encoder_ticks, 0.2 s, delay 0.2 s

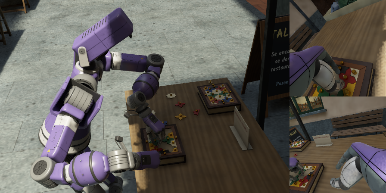R joints 162 125 -128 116 -70 70 -172, 336 -347 212, -5 71 -70, 100 6 0, 15, tips 15 26 124, 15 68 125, 6 44 74, -10 40 66. L joints 98 16 -103 126 33 -78 84, 347 -93 90, 0 0 -100, -83 56 0, 9, tips 15 -30 124, 15 -64 125, 7 -43 74, -10 -41 66. Torso joints 471. Base. Camera 438 -1413 1135, -8 85 -51, 100 4 -9
3895,3471,589,3369,1257,2845,96,15,15,26,124,15,68,125,6,44,74,-10,40,66,3164,2234,876,3480,2423,1158,3003,9,15,-30,124,15,-64,125,7,-43,74,-10,-41,66,471,0,0,2048

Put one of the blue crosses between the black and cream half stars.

3895,3471,591,3370,1257,2846,97,14,15,26,124,15,68,125,6,44,74,-10,40,65,3215,2418,837,3592,2427,1274,2907,12,15,-27,124,15,-66,125,7,-43,74,-10,-41,66,470,0,0,2048
